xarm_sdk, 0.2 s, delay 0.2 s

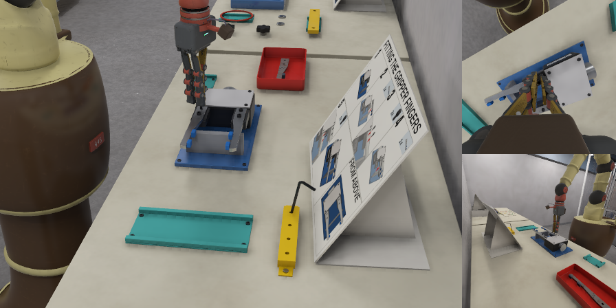R 444 72 101, 0 0 -100, 17 98 0, 8. Base. Camera 984 -1097 691, -32 80 -50, 93 36 -1
arm.set_servo_cartesian([444.4, 71.5, 101.0, -180.0, 0.0, 170.0])
arm.set_gripper_position(52)
base.move(0.0, 0.0, 0.0)

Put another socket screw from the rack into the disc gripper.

arm.set_servo_cartesian([443.8, 71.2, 99.1, -180.0, 0.0, 170.0])
arm.set_gripper_position(46)
base.move(0.0, 0.1, 0.0)
